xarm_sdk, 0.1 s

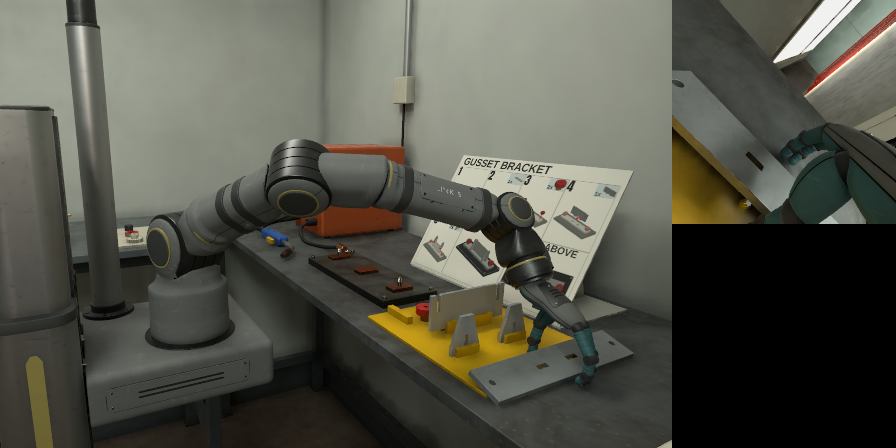R 480 -408 9, 1 1 -100, 0 -100 -1, 72, tips 13 -5 104, 18 79 105, 3 80 105. Base. Camera -94 -807 336, 47 86 -21, 88 -47 1
arm.set_servo_cartesian([480.3, -407.5, 9.2, -179.4, -0.3, -0.2])
arm.set_gripper_position(755)
arm.move_thumb(12.6, -4.6, 103.8)
arm.move_index(17.7, 79.4, 105.1)
arm.move_middle(3.4, 79.9, 105.0)
base.move(0.0, 0.0, 0.0)

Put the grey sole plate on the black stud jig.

arm.set_servo_cartesian([480.0, -414.4, 5.1, -179.9, -0.2, -0.3])
arm.set_gripper_position(618)
arm.move_thumb(12.5, 0.0, 104.8)
arm.move_index(17.7, 79.1, 105.1)
arm.move_middle(3.6, 80.4, 105.3)
base.move(0.2, 0.0, 0.0)
